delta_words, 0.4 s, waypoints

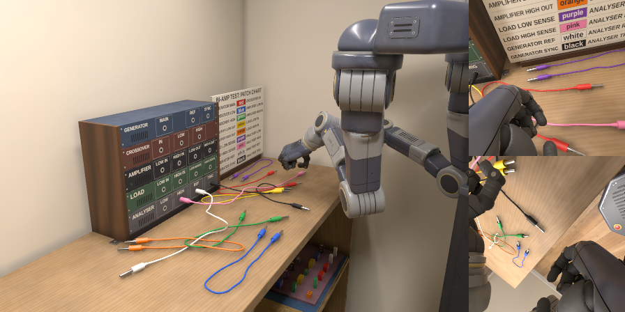R 336 338 1112, -63 -27 -73, -28 95 -12, 12, tips 17 28 107, 17 66 108, 6 44 75, -10 40 66, -21 39 60. L 208 416 1251, 13 90 41, 95 0 -32, 11, tips 17 -28 106, 18 -66 108, 6 -44 74, -10 -40 66, -21 -40 59. Base. Camera 1311, 0 28 96, 100 1 0

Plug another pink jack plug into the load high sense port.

R right 0 tipaway 0i500500500m500500500r500500500l500500500 L right 26 down 44 away 107 cw 22t500500500i500500500m500500500r500500500l500501501 B500500500
